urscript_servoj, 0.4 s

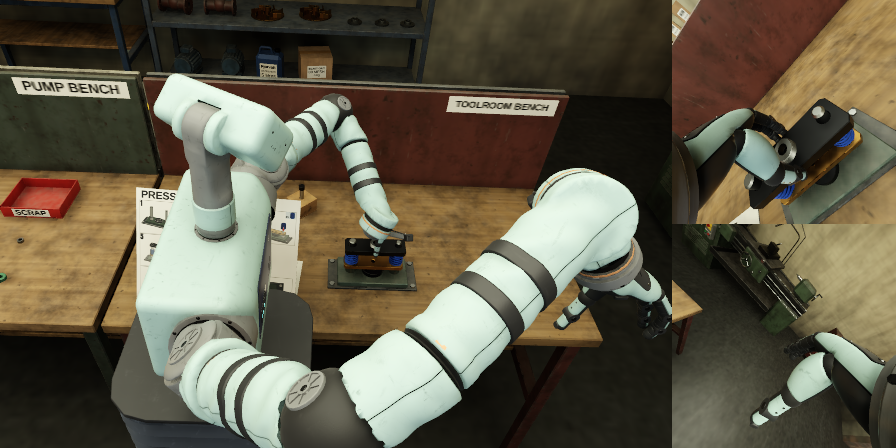R joints 135 70 -97 80 -104 97 -172, 508 -240 616, 0 0 -100, 100 0 0, 81, tips 13 -10 103, 18 89 104, 3 90 105. L joints 65 78 -97 127 -164 115 -56, 323 385 122, 1 0 -100, 0 -100 0, 46, tips 12 -11 105, 19 -69 106, 3 -69 106. Torso joints 349. Base. Camera 176 -603 1083, 3 74 -67, 100 0 4
servoj([2.3542, 1.2269, -1.7011, 1.4048, -1.8155, 1.6869, -3.0101]) # right
rq_move(0) # right
set_thumb([0.013, -0.010, 0.103]) # right
set_index([0.018, 0.089, 0.104]) # right
set_middle([0.003, 0.090, 0.105]) # right
servoj([1.1408, 1.3672, -1.6856, 2.2138, -2.8635, 2.0005, -0.9785]) # left
rq_move(111) # left
set_thumb([0.012, -0.011, 0.105]) # left
set_index([0.019, -0.069, 0.106]) # left
set_middle([0.003, -0.069, 0.106]) # left
set_torso([0.349])
set_base([0.000, 0.000, 0.0000])

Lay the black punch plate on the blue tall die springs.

servoj([2.3513, 1.2271, -1.7010, 1.4053, -1.8152, 1.6844, -3.0091]) # right
servoj([1.1370, 1.3602, -1.6884, 2.2074, -2.8656, 1.9943, -0.9753]) # left
rq_move(156) # left
set_thumb([0.012, -0.021, 0.104]) # left
set_index([0.019, -0.063, 0.104]) # left
set_middle([0.003, -0.065, 0.105]) # left
set_base([0.000, 0.000, -0.0002])
